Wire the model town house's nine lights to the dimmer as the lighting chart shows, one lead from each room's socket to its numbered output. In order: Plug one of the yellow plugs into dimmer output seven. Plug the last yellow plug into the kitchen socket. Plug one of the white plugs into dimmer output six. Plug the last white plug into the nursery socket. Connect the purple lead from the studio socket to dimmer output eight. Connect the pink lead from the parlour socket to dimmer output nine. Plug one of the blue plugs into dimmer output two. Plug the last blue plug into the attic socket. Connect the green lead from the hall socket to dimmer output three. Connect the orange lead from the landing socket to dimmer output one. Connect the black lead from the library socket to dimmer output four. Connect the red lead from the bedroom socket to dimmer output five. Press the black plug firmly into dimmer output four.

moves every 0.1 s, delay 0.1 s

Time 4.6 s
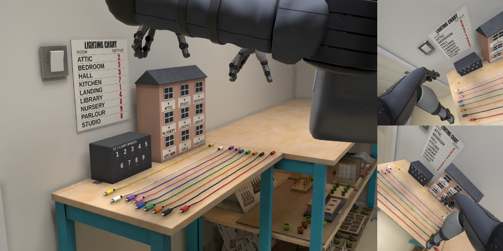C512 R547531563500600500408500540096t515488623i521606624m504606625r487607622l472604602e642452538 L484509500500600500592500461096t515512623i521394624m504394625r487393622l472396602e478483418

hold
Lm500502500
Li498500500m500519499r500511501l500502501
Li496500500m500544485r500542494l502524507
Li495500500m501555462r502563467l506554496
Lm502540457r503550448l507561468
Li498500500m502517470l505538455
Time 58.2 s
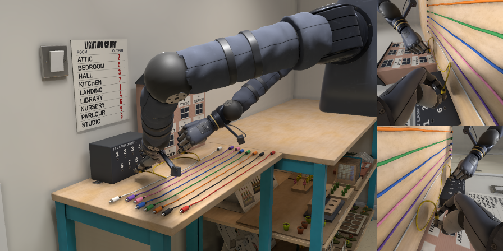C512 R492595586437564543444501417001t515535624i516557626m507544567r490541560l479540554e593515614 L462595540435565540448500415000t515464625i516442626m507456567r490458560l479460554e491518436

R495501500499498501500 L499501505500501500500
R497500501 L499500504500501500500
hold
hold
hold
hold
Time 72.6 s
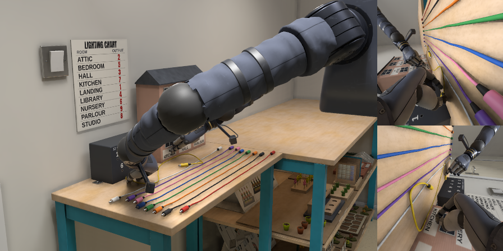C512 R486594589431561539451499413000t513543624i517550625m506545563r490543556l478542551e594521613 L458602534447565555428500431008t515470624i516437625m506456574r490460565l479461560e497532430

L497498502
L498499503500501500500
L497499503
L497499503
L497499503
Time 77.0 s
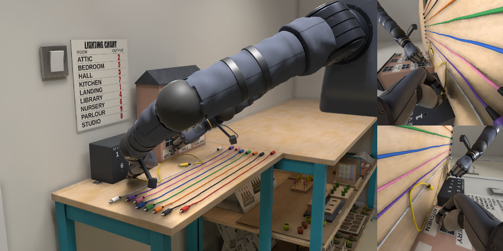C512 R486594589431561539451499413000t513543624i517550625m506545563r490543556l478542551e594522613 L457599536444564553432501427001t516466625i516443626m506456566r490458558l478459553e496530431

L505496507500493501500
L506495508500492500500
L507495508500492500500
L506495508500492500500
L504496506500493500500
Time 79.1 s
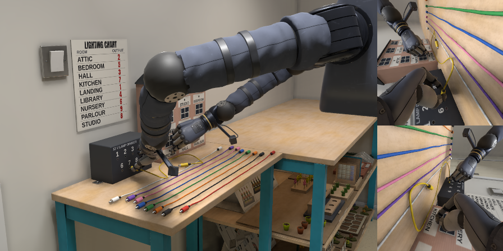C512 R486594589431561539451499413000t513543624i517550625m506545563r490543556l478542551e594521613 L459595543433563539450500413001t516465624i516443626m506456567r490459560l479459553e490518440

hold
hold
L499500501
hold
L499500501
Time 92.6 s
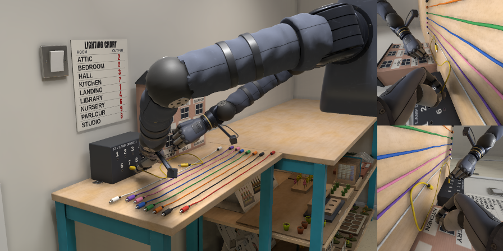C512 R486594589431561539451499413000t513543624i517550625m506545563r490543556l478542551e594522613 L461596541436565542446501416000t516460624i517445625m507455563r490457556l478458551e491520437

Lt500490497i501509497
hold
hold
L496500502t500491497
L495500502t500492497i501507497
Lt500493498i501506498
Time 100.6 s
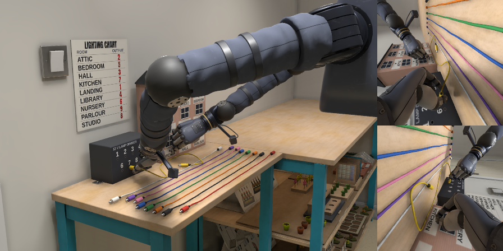C512 R486594589431561539451499413000t513543624i517550625m506545563r490543556l478542551e594522613 L461596541435564542446500416008t515469624i515437625m507456574r490460566l478461559e491520436

L500498501t500497500i501503500m499500500r500499500
Lt500496499i500504499
L499499501t501491497i501509497m500500497r500499498l501499498
L499499502t499500500i499500500m501500500r500501500l501500501
L498500502t501495499i501504499m500500499r500500499l501500500
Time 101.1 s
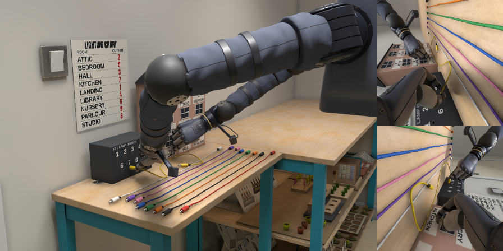C512 R486594589431561539451499413000t513543624i517550625m506545563r490543556l478542551e594522613 L461595541435564542446500416000t516462623i516445624m506456573r490459565l479461558e491519437

Lt501488496i502511496m500500497r500500497l500500498
L498500501t502484494i503515494r500500497
L498500501i502515494m500500497r500500497
L498500501t501485494m500500497r500500497l501499498
L497500502m500500497l501499498
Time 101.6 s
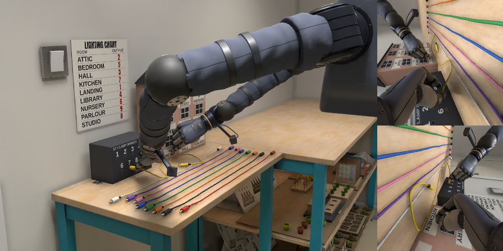C512 R486594589431561539451499413000t513543624i517550625m506545563r490543556l478542551e594522613 L461595542436564542446500416000t516461623i516446624m506456569r490460562l479461556e491519437

Lm500500497r500500497l500499498
Lt501486495i503513495m500500497r500499497l500500498
Lt501487495i502512495m500500497l500500498
Lt501488496m500500497r500499498l500499498
Lt500489496i501510496m500499498
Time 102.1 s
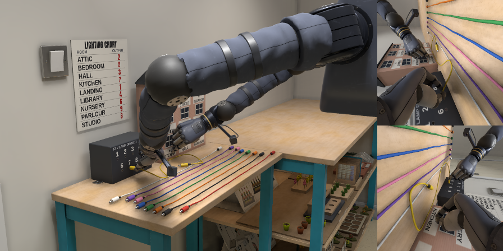C512 R486594589431561539451499413000t513543624i517550625m506545563r490543556l478542551e594522613 L461595542436564542446500416000t516461623i517445624m506456565r490459558l479460553e491519437

Lt500490497r500499499l500499499
Lt500491497i501509497
Lr499499499
Lt500491497i501508497
L496499501t500492498i501507498
L495499501t500493498i501506498
Lt500494498i501505498
Lt499496499i501504499
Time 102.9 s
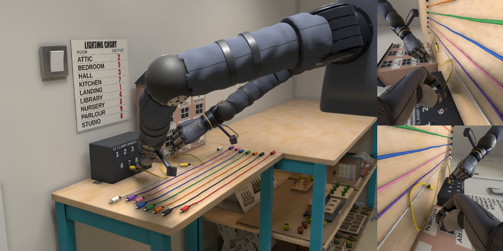C512 R486594589431561539451499413000t513543624i517550625m506545563r490543556l478542551e594522613 L461595542436564542446500416000t517461623i516445625m506455563r490458556l478458551e491519437

Lt498498499i500503499m500501501r500500501
L496500501t499497499m500501502l500501501
L497500501t499498500i500502500r500500502
Lt499498500m500500502r500501502l501501502
Lm500500502
Lt499499500i500501500m500500502r500501502l501500502
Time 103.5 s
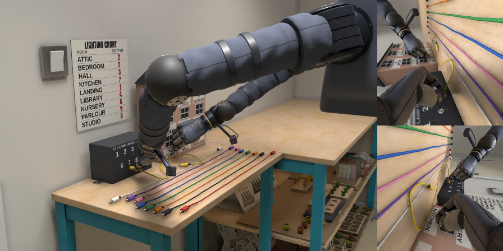C512 R486594589431561539451499413000t513543624i517550625m506545563r490543556l478542551e594522613 L460595542436564542446500416000t517461624i516445625m506456565r490458558l478459553e491519438

Lt499500500i500499500m500500503r500500502l500500502
L495499502t499501500r500500502
L494499503m500501503r500500502l500501502
Lt498501500i499499500m500501503r500501502l501501502
Lr500501502
Lm500500502r500500502l500500502
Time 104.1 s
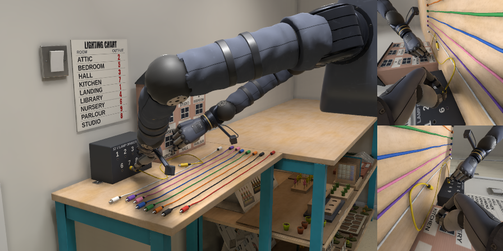C512 R486594589431561539451499413000t513543624i517550625m506545563r490543556l478542551e594522613 L459595543435564542446500416000t516463624i516443625m507457570r490459562l479460556e490519438

hold
Lr500500501
Lt501500500i500500501
Li500500501m500500501
Li500501500r500500501
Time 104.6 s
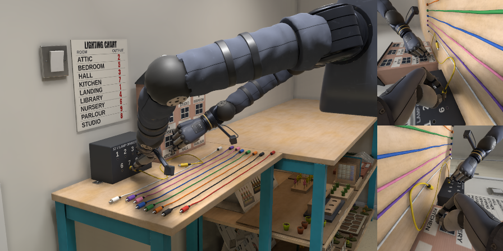C512 R486594589431561539451499413000t513543624i517550625m506545563r490543556l478542551e594522613 L459595543435564542446500416000t515463624i516442626m507457572r490459564l478460558e490519438

Li500501499
Lr501500500
Lt500501500i500499500m500500499r500500499
Lt500502500i500497500
Lt500504500i500496500
Lt500504500i499495500
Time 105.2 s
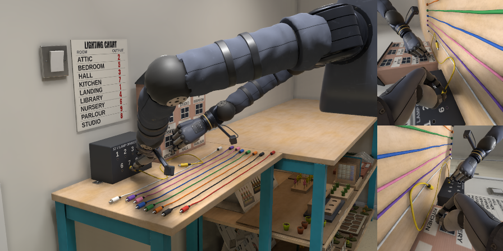C512 R486594589431561539451499413000t513543624i517550625m506545563r490543556l478542551e594522613 L459595543435564542446500416001t515465624i516441626m507457572r490459564l478460558e490519438

Lm500500501r500500501
Li500499500l500500501
Lm500500502r500500502
L501500499
L502501498
L503502497
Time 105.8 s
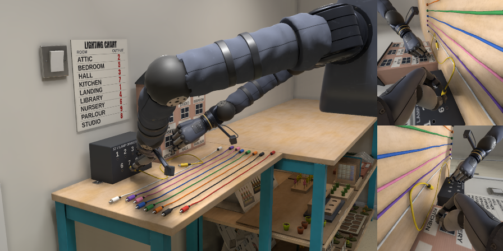C512 R486594589431561539451499413000t513543624i517550625m506545563r490543556l478542551e594522613 L459595542435564542446500416007t515468624i516437626m507457574r490460566l478460559e491519438

L504502497
L504502497
L503502498
L502501499
hold
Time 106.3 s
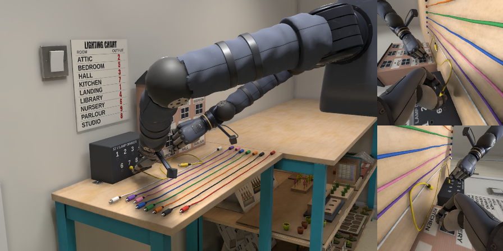C512 R486594589431561539451499413000t513543624i517550625m506545563r490543556l478542551e594522613 L461596541435564542446500416007t515468624i516437626m507457574r490460566l478460559e491520437

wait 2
L500500501t500496500i500506500
L500501502
Lt500496500i501506500
Lt500496500i501506500
Lt500496500i501506500
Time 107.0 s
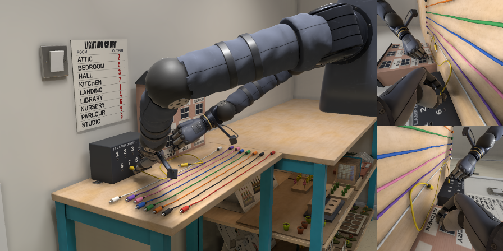C512 R486594589431561539451499413000t513543624i517550625m506545563r490543556l478542551e594522613 L461597542435564542446500416000t515464624i516443626m507457574r490459566l478460559e491520437

Lt500496500i500504499
Lt500497499i500506498
Lt501493497i502509496m500500497r500500498l501500498
Lt501489496i502512495r500500497
Lt501488496i502513495m500500497l501500497
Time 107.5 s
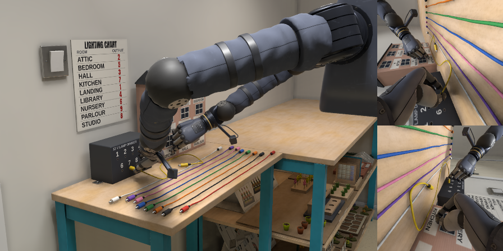C512 R486594589431561539451499413000t513543624i517550625m506545563r490543556l478542551e594522613 L461597542435564542446500416000t515463624i517446626m507457573r490459565l479460558e491520437

Li502513496m500500497r500500497
Lm500500497r500500497l500500498
Lm500500497l500500498
Lm500500497r500500497l500499498
hold
L499499501m500500497r500499497l500499498
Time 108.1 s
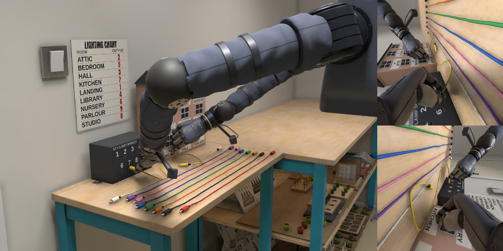C512 R486594589431561539451499413000t513543624i517550625m506545563r490543556l478542551e594522613 L461597542435564542446500416000t515463624i517447626m507456567r490460560l479460554e491520437

L498498502
hold
L498499501m500499498r500499498l500499498
hold
hold
Lm500499499r499498499
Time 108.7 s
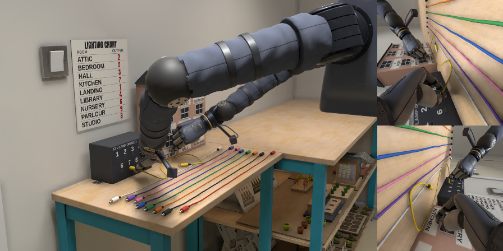C512 R486594589431561539451499413000t513543624i517550625m506545563r490543556l478542551e594522613 L461596542436564542446500416000t516463624i517447626m507455563r490457556l478458551e491520437

hold
hold
L497499502
L496499503
L496499503
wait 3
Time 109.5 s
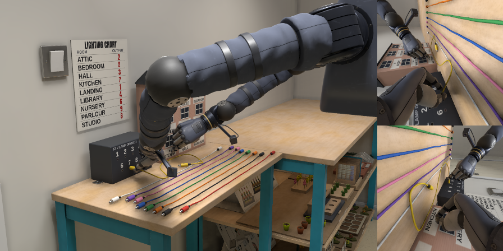C512 R486594589431561539451499413000t513543624i517550625m506545563r490543556l478542551e594522613 L461596542436564542446500416000t516463624i517447626m507455562r489457556l478458551e491520438

hold
L494499502
L493499503
L493498503
hold
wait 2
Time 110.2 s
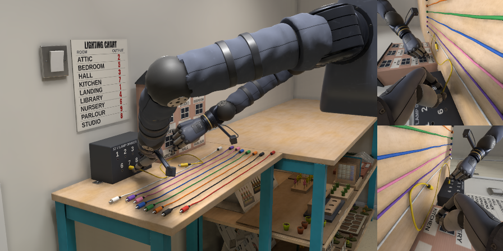C512 R486594589431561539451499413000t513543624i517550625m506545563r490543556l478542551e594522613 L460596543436564542446500416000t516463624i517447626m507455562r489457556l478458551e491520438

hold
R502499499500499500500t504521491i504478489m500500501l500500501 L497500501500499501500t500490497i501510496m500501501r500501501l500500501
R505498497500498499500t503509496i501491495m500499505r500498504l500500503 L499500500t499496498i500503498m500501505r501502503l501501504
R507498493499496498500t502494500i498509501m500501507r500497508l501498506 L500499499t499503500i499494500m500501508r500501505l501502506
R507497490499494498500t502489501i499513501m500499509r500498505l501498507 L501497499t499505500i499491500m499499508r500501506l501502507
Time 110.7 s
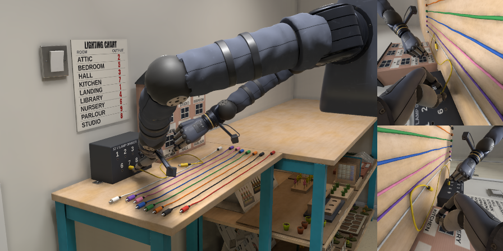C512 R488594588431562537452500412000t514542624i517551625m506544566r490542558l478542553e595521613 L460596542435564541446500416000t516464624i517446626m507456566r490458558l478459553e490519438

R509495489500492499500t501490501i499510500m500499507r500500503l500499503 L503495498t499506500i498491499
R510495489500492499500r500500502l500500502 L504494498t500503500i499495500m500500502l500501503
R510497490500492499500 L505494498t500501500m500501501r500500502
R508499491500491499500r500500502l501499502 L505493498m500501501r500500502
R506501492499489499500r500500502l500499501 L505494497500499500500r500500502
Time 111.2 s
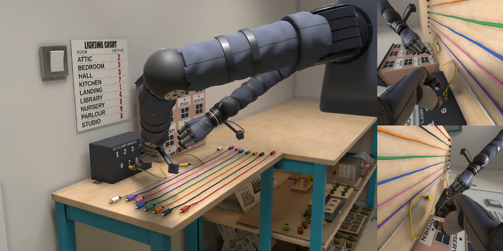C512 R492592582428564526466500406007t515531624i516562625m506544574r490540564l479540558e597518616 L462593541435564541446500416008t515469624i515438626m506455573r490459564l479461559e490516437

R505502493500488499500 L504494496m500501501
R505505493500486500500 L504494491499499500500r500501501
R504506491500484500500 L504492487500498500500
R505507491500484500500 L504493485500497500500
R504506491500484500500 L502494483500496500500
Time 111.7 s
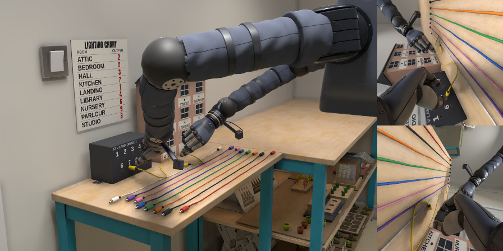C512 R495594576424564506492500400007t515531624i516562625m506544574r490540566l478539559e599523615 L464589537434564539449500414007t515469624i515437626m506456574r490460566l479461559e490511434

R503506492500485500500 L501493484500497500500
R502504493499487500500 L500495486500497500500e502490490
R502503495500490500500 L500496490500497500500
R502502497500494500500 L500498493
R501502499500497499500
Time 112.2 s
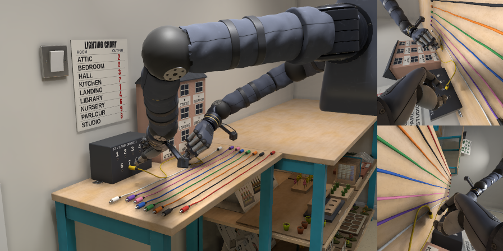C512 R497597572424564488516500401007t515531624i516562625m506544574r490540566l478539559e596527612 L464586529431564535454500411007t515469624i515438626m506456574r490460566l479461559e491506428

hold
R500500500500500500500 L500500500
hold
Rt500501500i500501500
R500502499t500506499i500496499
R500504499t500501500i500499500
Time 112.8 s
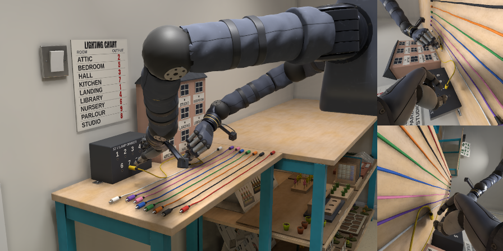C512 R497597572425564486518500402007t515531624i516562625m506544574r490540566l478539559e595527611 L464586529431564535454499411007t515469624i515438626m506456574r490460566l479461559e491506427

R500506499t500506498i500495499m500500499r500500499
R500507500t500498501i500501501m499500500r500500501
R500507501r500500501
R500507501t500496501m500500501
R500506500
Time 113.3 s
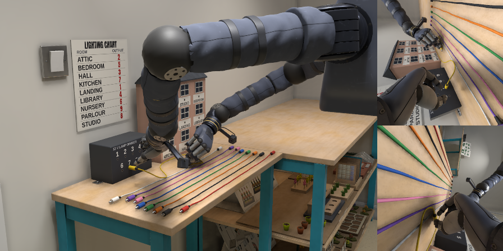C512 R497600571425564487518500402003t515534624i516560625m506544574r490540566l478539559e595530610 L464586528431564535454499411007t515469624i515438626m506456574r490460566l479461559e491506427

R500504500
hold
Ri500501500
hold
hold
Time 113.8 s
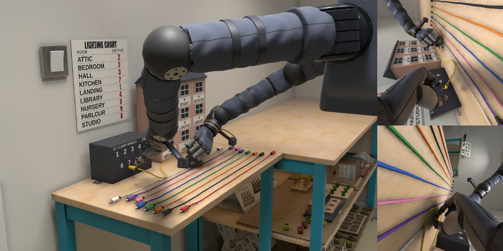C512 R497602571425564486518500402005t515532624i516561625m506544575r490540567l478539559e594531609 L464586528431564535454499411007t515469624i515438626m506456574r490460566l479461559e491506427

Rt500505500i500497500
Ri500496500
Rt500505500i500495500
R500501501t500501500i500498500
Rt501507498i501493498m500500499r500500498
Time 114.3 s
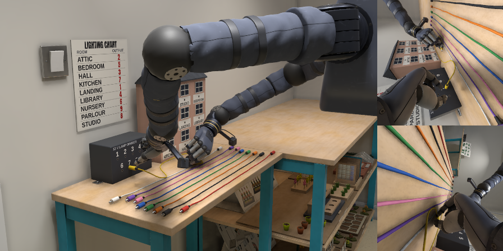C512 R497602571425564486518500402002t515535625i516559626m506544575r490540567l478539559e594531609 L464586528431564535454499411007t515469624i515438626m506456574r490460566l479461559e491506427

Rt501510497i502490497m500500497r500500497l501500497
Rr500500497
Rm500500497r500500497
Rm500500497r500500497l501500498
Rm500500497r500500497l500500498
